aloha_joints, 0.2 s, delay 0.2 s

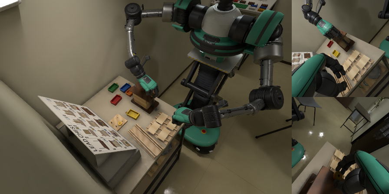R joints 101 55 -115 103 -55 49 116, 434 -136 948, 1 0 -100, -4 100 0, 18, tips 14 30 124, 23 63 125, 6 62 125, -10 43 56, -22 41 51. L joints 59 30 -36 78 85 -97 -69, 527 135 1019, 9 -1 -100, 21 98 0, 13, tips 15 -33 124, 24 -61 125, 7 -61 125, -10 -40 66, -21 -39 60. Torso joints 313. Base. Camera 862 297 1672, -41 -48 -78, -67 74 -9
[1.029, 0.519, -0.632, 1.362, 1.490, -1.686, -1.202, 0.14, 0.015, -0.033, 0.124, 0.024, -0.061, 0.125, 0.007, -0.061, 0.125, -0.010, -0.040, 0.066, -0.021, -0.039, 0.060, 1.770, 0.964, -2.003, 1.796, -0.960, 0.850, 2.027, 0.19, 0.014, 0.030, 0.124, 0.023, 0.063, 0.125, 0.006, 0.062, 0.125, -0.010, 0.043, 0.056, -0.022, 0.041, 0.051, 0.313, 0.000, 0.000, 0.000]

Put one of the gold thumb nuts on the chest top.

[1.029, 0.519, -0.632, 1.363, 1.490, -1.686, -1.202, 0.14, 0.015, -0.033, 0.124, 0.024, -0.061, 0.125, 0.007, -0.061, 0.125, -0.010, -0.040, 0.066, -0.021, -0.039, 0.060, 1.770, 0.964, -2.002, 1.795, -0.960, 0.851, 2.025, 0.18, 0.014, 0.029, 0.124, 0.023, 0.064, 0.125, 0.006, 0.064, 0.125, -0.010, 0.043, 0.056, -0.021, 0.041, 0.051, 0.313, 0.000, 0.000, 0.000]
